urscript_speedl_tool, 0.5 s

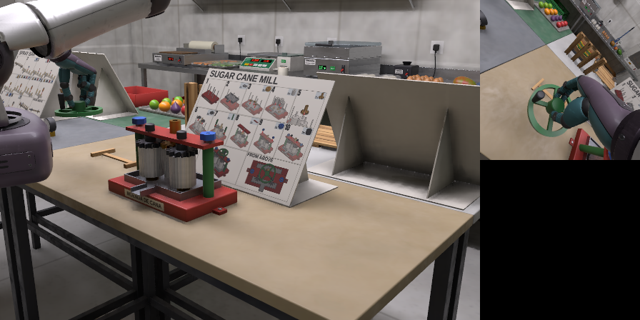R -434 207 1273, 0 100 0, 49 0 87, 27, tips 15 26 124, 24 68 125, 7 68 125, -10 41 56, -22 41 51. Base. Camera 391, 0 28 96, 100 -1 0

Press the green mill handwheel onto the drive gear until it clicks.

speedl(in_tool([-0.187, -0.047, -0.049, 0.01, 0.01, -1.19]), a=5)
rq_move(223)
set_thumb([0.000, 0.000, 0.000])
set_index([0.000, 0.000, 0.000])
set_middle([0.000, 0.000, 0.000])
set_ring([0.000, 0.000, 0.000])
set_little([0.000, 0.000, 0.000])
set_base([0.000, 0.000, 0.000])
